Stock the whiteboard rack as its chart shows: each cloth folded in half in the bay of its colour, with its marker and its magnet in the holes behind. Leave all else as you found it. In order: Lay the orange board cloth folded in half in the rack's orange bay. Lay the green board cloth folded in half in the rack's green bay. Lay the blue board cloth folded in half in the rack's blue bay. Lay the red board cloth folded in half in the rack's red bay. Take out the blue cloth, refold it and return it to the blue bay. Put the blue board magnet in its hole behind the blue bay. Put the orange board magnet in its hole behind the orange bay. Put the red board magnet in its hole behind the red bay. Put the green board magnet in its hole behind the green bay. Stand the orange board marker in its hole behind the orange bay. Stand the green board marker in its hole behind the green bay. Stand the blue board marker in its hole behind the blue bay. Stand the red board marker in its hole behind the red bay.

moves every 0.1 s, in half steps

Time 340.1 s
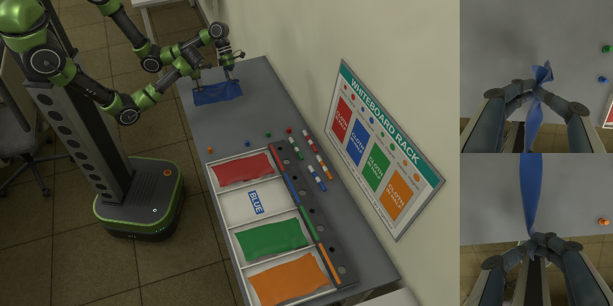C552 R450767552503600501530500405000t500492642i512502644m488504644e383739493 L490767565510599504529500404000t500504640i512491645m488489645e398743580

B520460501
B523454500
B526449500
B528445501
B529442501
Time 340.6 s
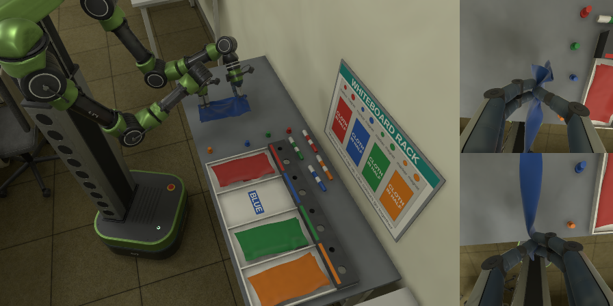C552 R458767527503600501530500405000t500492642i512502644m488504644e392739465 L498767540510599504529500404000t500504640i512491645m488489645e407743553

B530439501
B531438501
B531438501
B531438500
B530440500
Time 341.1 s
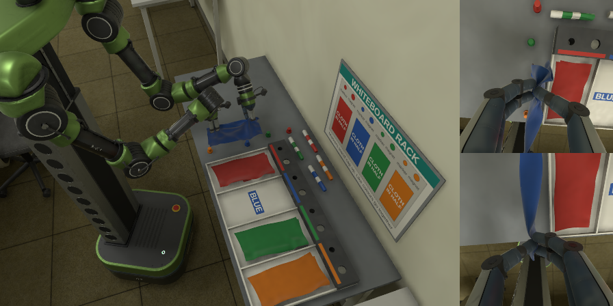C552 R471767487503600501530500405000t500492642i512502644m488504644e404739430 L510767500510599504529501404000t500504640i512491645m488489645e418743517

B529443501
B528446501
B525450500
B522455500
B519461501
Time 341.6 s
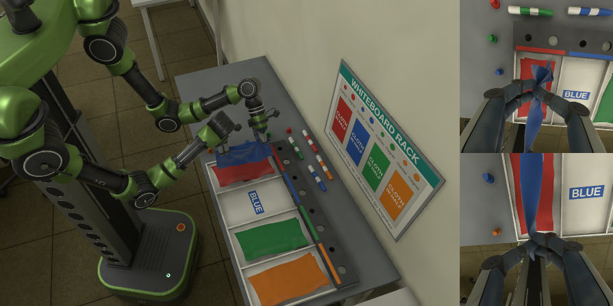C552 R480767458503600502531501405000t500492642i512502644m488504644e414739399 L520767471510599504529501404000t500504640i512491645m488489645e427743487

B517468501
B513475500
B509482500
B505490500
hold
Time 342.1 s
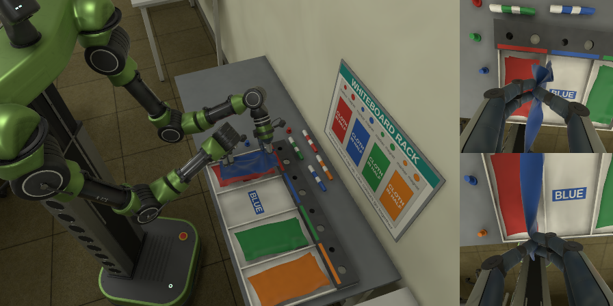C552 R484767447503600502531501405000t500492642i512502644m488504644e418739386 L523767460510599504530501404000t500504640i512491645m488489645e432743474

hold
hold
hold
hold
hold
